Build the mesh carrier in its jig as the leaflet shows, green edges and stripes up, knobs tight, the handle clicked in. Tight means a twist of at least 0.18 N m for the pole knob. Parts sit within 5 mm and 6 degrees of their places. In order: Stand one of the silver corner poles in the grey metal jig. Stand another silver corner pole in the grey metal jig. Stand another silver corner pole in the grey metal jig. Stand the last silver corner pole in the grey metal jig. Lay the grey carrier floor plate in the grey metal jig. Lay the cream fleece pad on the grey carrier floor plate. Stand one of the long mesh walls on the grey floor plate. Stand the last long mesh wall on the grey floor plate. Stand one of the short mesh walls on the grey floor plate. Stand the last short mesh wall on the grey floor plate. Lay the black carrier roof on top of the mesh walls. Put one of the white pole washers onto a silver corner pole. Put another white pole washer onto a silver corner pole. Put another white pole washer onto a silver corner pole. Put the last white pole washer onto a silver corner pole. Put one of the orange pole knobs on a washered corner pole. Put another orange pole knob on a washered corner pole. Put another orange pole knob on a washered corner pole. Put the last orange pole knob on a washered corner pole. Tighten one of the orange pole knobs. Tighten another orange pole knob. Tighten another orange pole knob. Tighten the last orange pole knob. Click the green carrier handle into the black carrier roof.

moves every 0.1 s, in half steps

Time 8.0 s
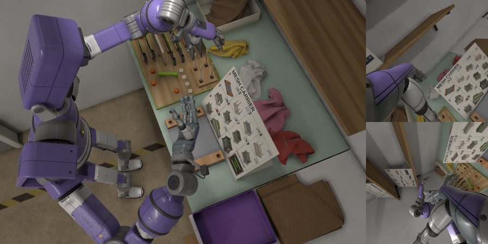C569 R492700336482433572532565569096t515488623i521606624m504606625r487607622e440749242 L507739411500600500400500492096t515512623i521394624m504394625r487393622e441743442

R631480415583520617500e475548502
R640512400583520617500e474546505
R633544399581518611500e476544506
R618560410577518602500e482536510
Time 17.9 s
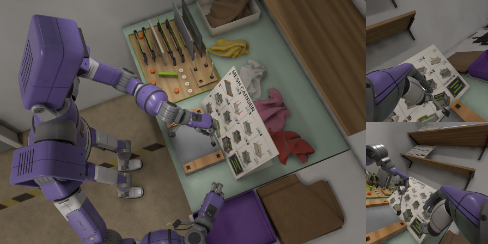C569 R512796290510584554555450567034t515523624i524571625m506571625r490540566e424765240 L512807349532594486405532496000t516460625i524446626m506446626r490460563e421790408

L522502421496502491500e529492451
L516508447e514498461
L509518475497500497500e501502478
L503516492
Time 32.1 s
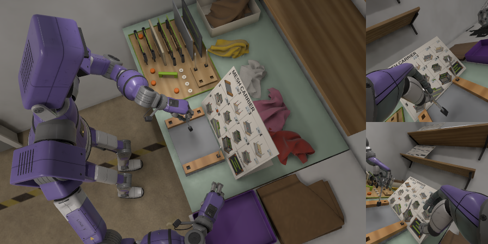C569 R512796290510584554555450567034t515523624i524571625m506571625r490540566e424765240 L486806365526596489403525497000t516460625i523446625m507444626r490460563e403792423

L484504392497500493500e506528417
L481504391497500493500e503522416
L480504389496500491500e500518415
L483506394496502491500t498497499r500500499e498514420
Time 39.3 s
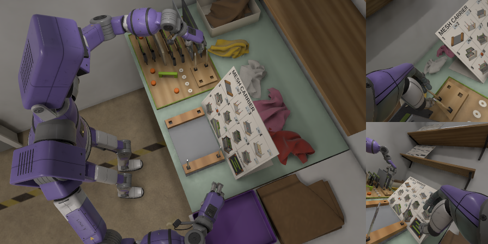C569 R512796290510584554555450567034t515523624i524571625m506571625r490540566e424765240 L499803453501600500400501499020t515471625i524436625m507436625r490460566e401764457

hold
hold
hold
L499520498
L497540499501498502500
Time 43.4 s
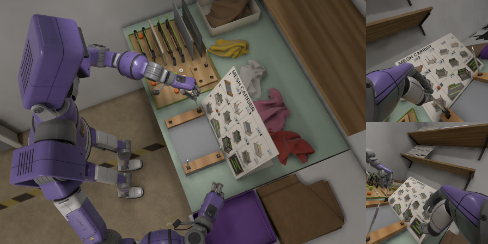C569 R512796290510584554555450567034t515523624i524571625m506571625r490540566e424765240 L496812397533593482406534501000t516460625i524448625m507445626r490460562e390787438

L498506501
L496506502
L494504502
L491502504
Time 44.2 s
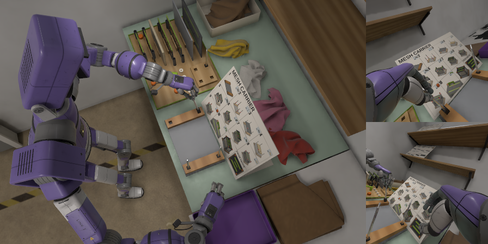C569 R512796290510584554554450567034t515523624i524571625m506571625r490540566e424765240 L494814398533593482406534502000t516460625i524448625m507445626r490460562e387787438

L519502488510500513500
L529500481513500520500
L531502480513500520500
L525508483512500519500
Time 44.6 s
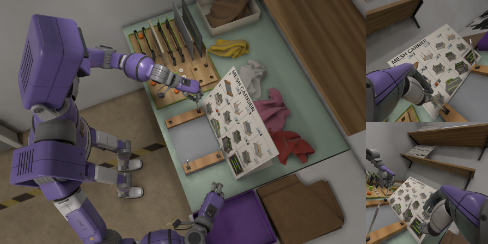C569 R512796290510584554555450567034t515523624i524571625m506571625r490540566e424765240 L498815395521597490402522504000t516460625i524448625m507445626r490460562e399787435

L517514488508500514500
L511516491505500507500
L505512496
hold
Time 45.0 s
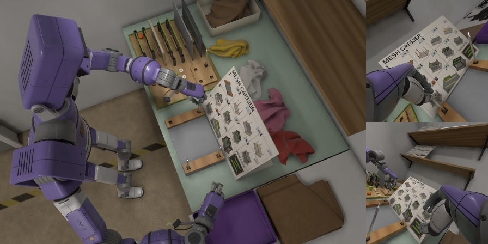C569 R512796290510584554555450567034t515523624i524571625m506571625r490540566e424765240 L501818393515599495401515505000t516460625i524448625m507445626r490460562e405787432

L500500500500500500500
L500500500
Lt499497499m500503498
Lt500499500m500501500
L500498500t500501500i500499500m500499500
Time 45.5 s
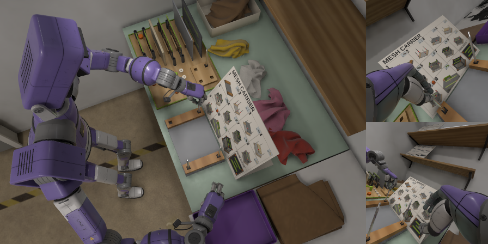C569 R512796290510584554555450567034t515523624i524571625m506571625r490540566e424765240 L501818393515599495401515505000t516461625i524448625m507445626r490460562e405787432

Lt500501500i500498500m500499500
Lt500502500i500497500m500498500
L501494502t500503500i500497500m500497500
L501486502t500505500i500494500m500494500r500500501
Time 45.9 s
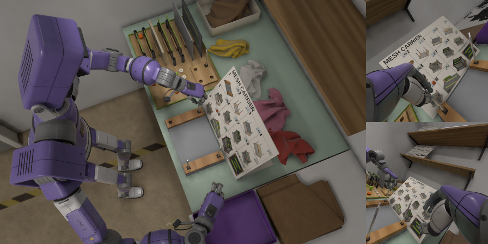C569 R512796290510584554555450567034t515523624i524571625m506571625r490540566e424765240 L501817393515599495401515505005t516463625i524445625m507442626r490460562e405787432

L500466500t500510499i500489500m500490499r500500502
L499450503t500501499i500498500m500500499r500500503
L501440517501498502500t499504500i500496500m500498499
L504444535502498504500i500498500m500499500r500500502
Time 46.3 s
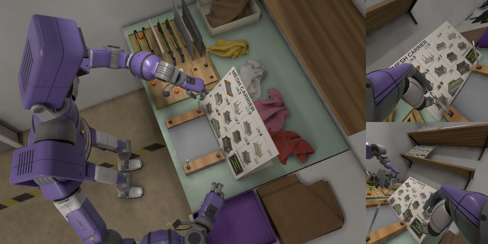C569 R512796290510584554554450567034t515523624i524571625m506571625r490540566e424765240 L501806395514599495401515504016t515469624i524439625m507438625r490460565e407785434

L510464563500498504500m500497500
L514490588501498506500
L518502601503498507500
L518502603503496507500
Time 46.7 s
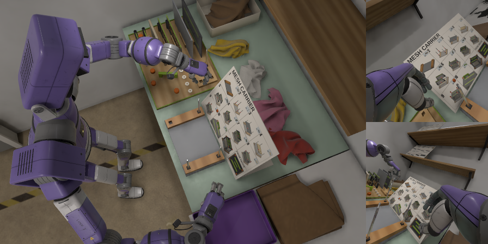C569 R512796290510584554554450567034t515523624i524571625m506571625r490540566e424765240 L504804415509600497400509503020t515470625i524436625m507435626r490460566e408779442

L518502603502496506500
L518504601502496506500
L519502605502496506500
L519498605502496506500
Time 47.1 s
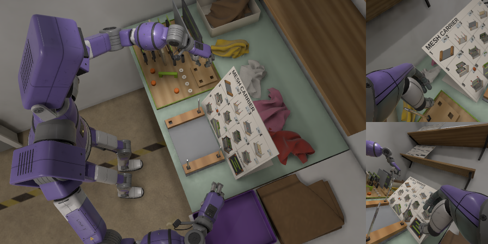C569 R512796290510584554555450567034t515523624i524571625m506571625r490540566e424765240 L508804437505600498400505500020t515470625i524436625m507435626r490460566e409772448

L520496602502496506500
L520500596502498506500
L515502576502498506500
L510502554
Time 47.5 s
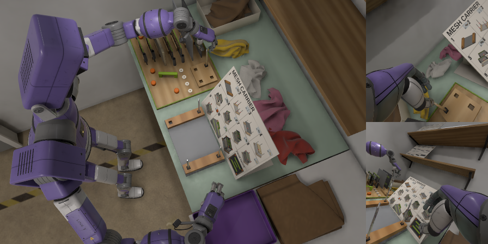C569 R512796290510584554555450567034t515523624i524571625m506571625r490540566e424765240 L511804456500600499400500498020t515470625i524436625m507435626r490460566e414766451

L506502528503498501500
hold
L500500500
hold
L500502500
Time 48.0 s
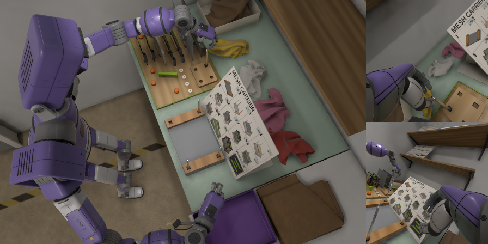C569 R512796290510584554555450567034t515523624i524571625m506571625r490540566e424765240 L512804458500600500400500498020t515470625i524436625m507435626r490460566e415765451

L498518501
L497536499
L499548498
L502550499
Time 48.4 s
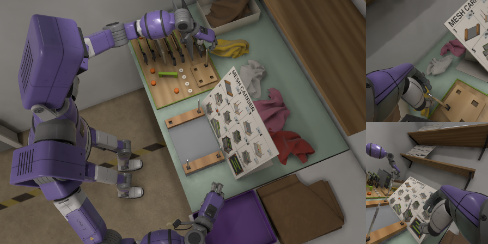C569 R512796290510584554555450567034t515523624i524571625m506571625r490540566e424765240 L512811458500600500400500498020t515470625i524436625m507435626r490460566e414767449

L500544500
L499536498t500495500i500503500m500504500
L499520498500500500500t500493500i500505500m500506500
hold
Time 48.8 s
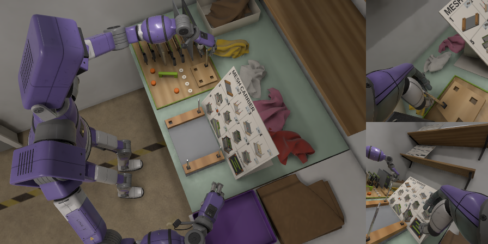C569 R512796290510584554554450567034t515523624i524571625m506571625r490540566e424765240 L512818458500600500400500498014t515467625i524438625m507438626r490460566e414769448

L500502500t500494500i500505500m500506500
Lt500494500i500505500m500506500
Lt500495500i500505500m500506500
L500494500t500495500i500506500m500506500
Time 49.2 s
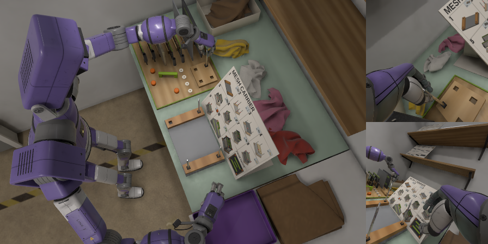C569 R512796290510584554555450567034t515523624i524571625m506571625r490540566e424765240 L512819458500600500400500498001t515461625i524444626m507445626r490460566e414770447

L501474497t500497499i499502500m500502499
L499452494t500495498i499501499r500500499
L491450474499500498500m499501498r500500498
L480460450497500497500r500500497
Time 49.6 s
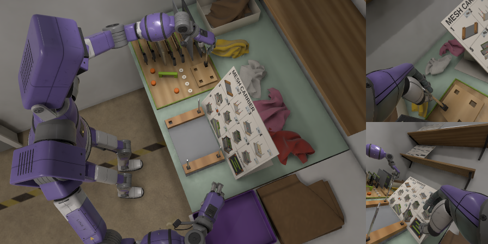C569 R512796290510584554554450567034t515523624i524571625m506571625r490540566e424765240 L511810456501600500400501498000t515459625i524444626m507446625r490460565e413768449

L470476426496500495500
L464488411497500493500
L460496402497500493500
L459498400495502493500
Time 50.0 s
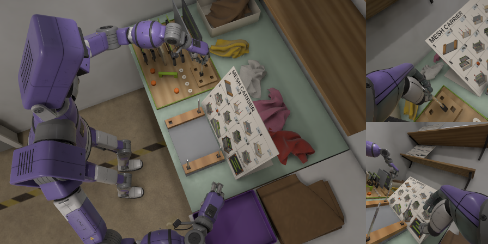C569 R512796290510584554555450567034t515523624i524571625m506571625r490540566e424765240 L504807437506600498400506498000t515459624i524443626m506447625r490460563e404773450

L458498403495502493500
L457496405495500493500
L449498407494500492500e463526485
L441498410495500489500
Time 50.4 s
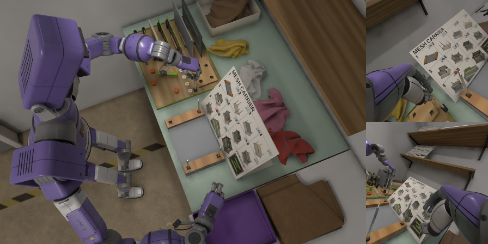C569 R512796290510584554555450567034t515523624i524571625m506571625r490540566e424765240 L494806416512599495401512498000t515459624i524443626m506447625r490460563e396779446

L432500418494500487500
L422502425492500486500
L419504428492502486500
L420504430494502485500
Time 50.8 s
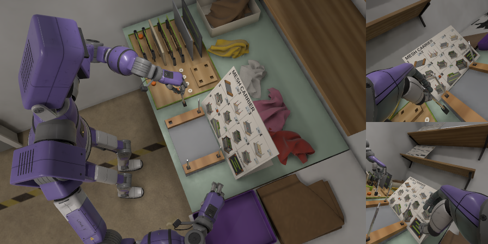C569 R512796290510584554554450567034t515523624i524571625m506571625r490540566e424765240 L478806399523597490403523497000t515459624i524443626m506447625r490460563e381785441

L420504432494500485500
L422504436494500485500
L434506443495500489500
L455510456496500491500
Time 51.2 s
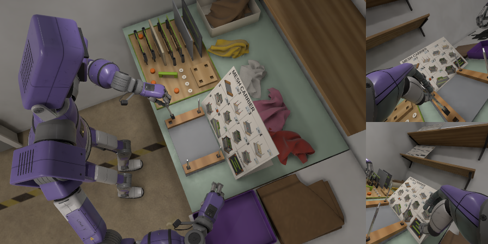C569 R512796290510584554554450567034t515523624i524571625m506571625r490540566e424765240 L462807385533593486406533495000t515459624i524443626m506447625r490460563e362788432

L476516474
L492520491
L499516498
hold
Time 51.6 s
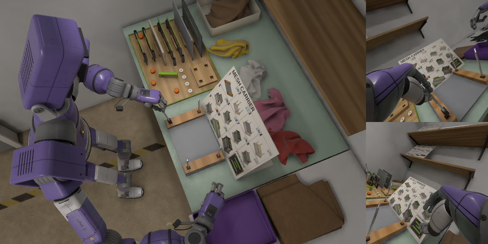C569 R512796290510584554555450567034t515523624i524571625m506571625r490540566e424765240 L459810381535592485406535495000t515459624i524443626m506447625r490460563e357788428

hold
hold
L501504502
L503508501
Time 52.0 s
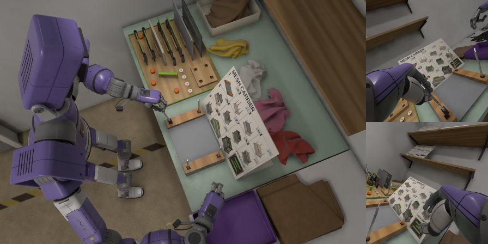C569 R512796290510584554554450567034t515523624i524571625m506571625r490540566e424765240 L459811381535592485406535495000t515459624i524443626m506447625r490460563e357788428

L503508501500498500500
L500508500
L499508498
L501508497
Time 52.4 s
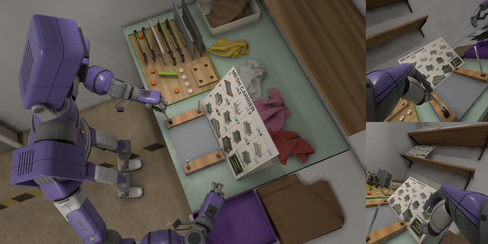C569 R512796290510584554554450567034t515523624i524571625m506571625r490540566e424765240 L459813381535592485406535495000t515459624i524443626m506447625r490460563e356789427

L500506500
L498506501
L493504505
L492502506
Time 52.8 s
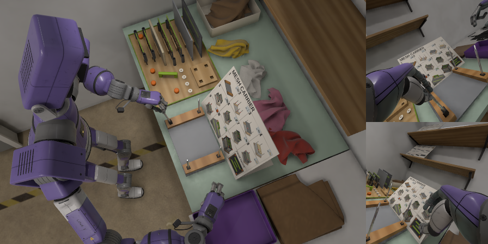C569 R512796290510584554555450567034t515523624i524571625m506571625r490540566e424765240 L459814382535592485406535494000t515458624i524443626m506447625r490460563e355788427

L491502504
L493502503
L498504501501500502500
L506504498502500506500
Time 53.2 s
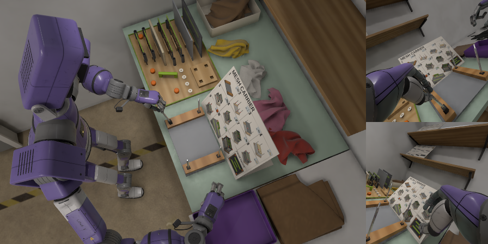C569 R512796290510584554554450567034t515523624i524571625m506571625r490540566e424765240 L458814382535593485406534494000t515458624i524443626m506447625r490460563e354787427

L521502493505500515500e553520501
L534500488508500523500e583530495
L534504488508500523500e583530486
L528510488507500521500e571524482
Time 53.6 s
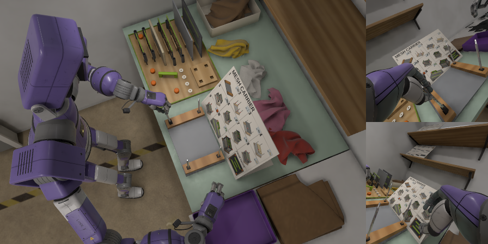C569 R512796290510584554555450567034t515523624i524571625m506571625r490540566e424765240 L463815380522597490402522496000t515458624i524443626m506448624r490460563e368793426

L518516492506500515500
L513516494504500509500
L506514498
hold
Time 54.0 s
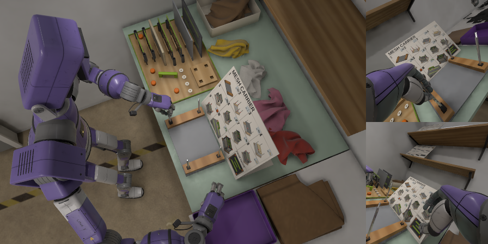C569 R512796290510584554555450567034t515523624i524571625m506571625r490540566e424765240 L465818379514599493401514496000t515457624i524444625m506448624r490460563e375795423

hold
hold
L500486500
L500472500
